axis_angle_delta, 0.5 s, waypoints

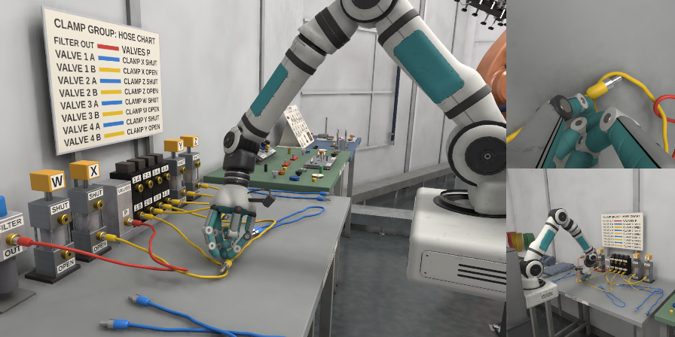R 535 117 30, -7 45 -89, 93 36 11, 10, tips 0 -8 146, -20 7 93, 16 21 146, -5 2 147, 12 4 124. Base. Camera 159 806 393, 40 -89 -22, -91 -41 1

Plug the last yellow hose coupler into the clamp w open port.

position: -0.2 0.0 0.1; rotation: 0.17 0.96 0.23 0.9; gripper: 1.6; thumb: 0.0 -1.0 0.1; index: 0.0 0.0 0.1; middle: 0.0 0.0 0.0; ring: -0.3 0.8 0.1; little: 0.0 0.0 0.0
base: 0.0 0.0 0.0
